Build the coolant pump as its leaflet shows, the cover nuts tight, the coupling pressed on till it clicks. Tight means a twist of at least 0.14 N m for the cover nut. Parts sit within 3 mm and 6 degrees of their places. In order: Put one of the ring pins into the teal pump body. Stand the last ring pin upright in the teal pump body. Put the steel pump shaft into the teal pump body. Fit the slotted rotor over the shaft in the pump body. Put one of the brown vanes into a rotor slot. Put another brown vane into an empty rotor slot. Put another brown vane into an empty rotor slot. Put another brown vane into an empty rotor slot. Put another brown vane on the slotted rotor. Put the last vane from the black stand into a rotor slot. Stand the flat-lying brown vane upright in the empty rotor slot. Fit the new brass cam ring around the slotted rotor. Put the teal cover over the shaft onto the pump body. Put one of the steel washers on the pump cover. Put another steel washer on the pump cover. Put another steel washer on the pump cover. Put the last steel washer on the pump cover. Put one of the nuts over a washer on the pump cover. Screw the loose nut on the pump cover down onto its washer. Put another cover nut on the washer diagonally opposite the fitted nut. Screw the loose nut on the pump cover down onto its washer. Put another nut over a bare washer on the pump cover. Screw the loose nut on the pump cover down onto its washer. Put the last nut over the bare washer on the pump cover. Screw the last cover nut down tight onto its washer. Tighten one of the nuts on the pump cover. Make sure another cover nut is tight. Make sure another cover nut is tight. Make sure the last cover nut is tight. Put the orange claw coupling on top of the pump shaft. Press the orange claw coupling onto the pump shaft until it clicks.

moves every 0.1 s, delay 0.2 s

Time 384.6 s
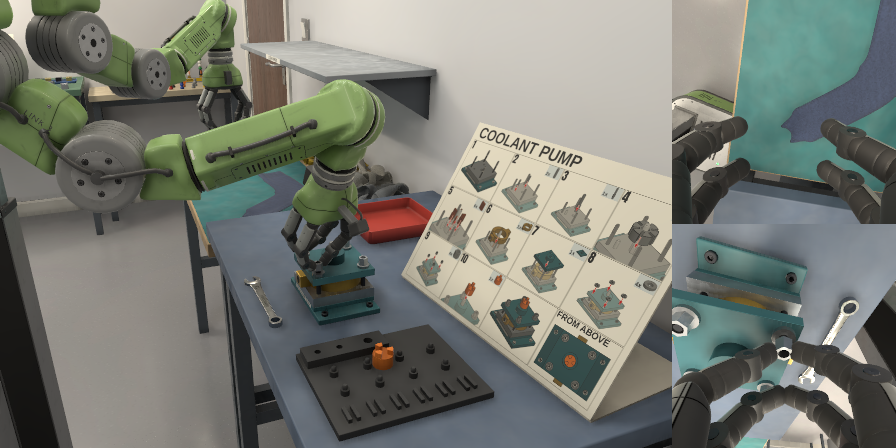C523 R490597455485593535409501458007t518489646i518512646m482505643r482495643e424554418 L431579610500600500586500551055t519535646i518464646m482465647r482535646e402539542

R505501497500561500500
R505500496501561499500
R504500494501561499500
R503500494500561499500
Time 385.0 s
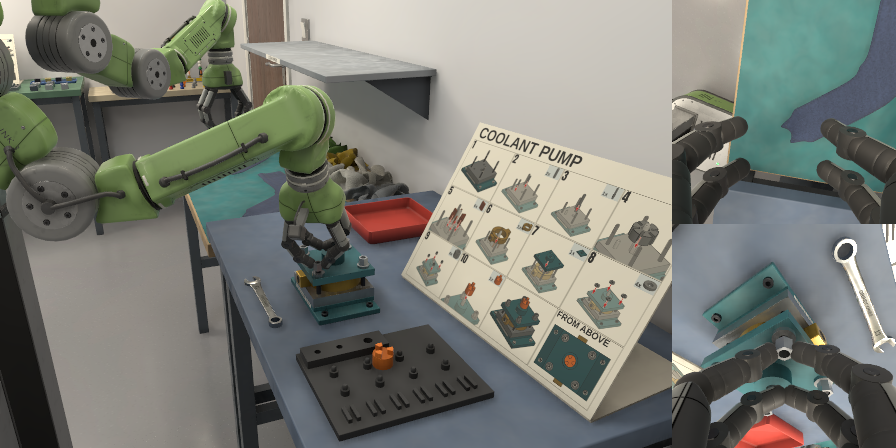C523 R494597455516593534409500542007t518489646i518512646m482505643r482495643e409559416 L431579610500600500586500551055t519535646i518464646m482465647r482535646e402539542

R502501493500560500500
R501501492500561500500
R499500492500561500500
R498500492500561500500
